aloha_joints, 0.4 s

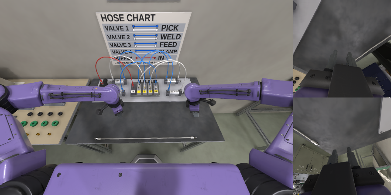R joints 122 47 36 116 -60 -97 17, 414 -322 109, -13 -43 -90, 95 -31 1, 32. L joints 111 48 54 122 -65 -82 36, 404 181 110, -2 5 -100, -84 -55 -1, 32. Torso joints 828. Base. Head 0 54. Camera 123 0 684, 58 0 -81, 0 -100 0
[1.940, 0.846, 0.944, 2.137, -1.130, -1.426, 0.624, 0.34, 2.122, 0.826, 0.632, 2.023, -1.048, -1.690, 0.290, 0.34, 0.828, 0.000, 0.000, 0.000, 0.001, 0.949]

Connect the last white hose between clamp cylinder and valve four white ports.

[2.020, 0.941, 0.739, 2.329, -1.148, -1.691, 0.608, 0.34, 2.113, 0.694, 0.532, 2.266, -1.127, -1.750, 0.532, 0.34, 0.829, 0.000, 0.000, 0.000, -0.001, 0.948]
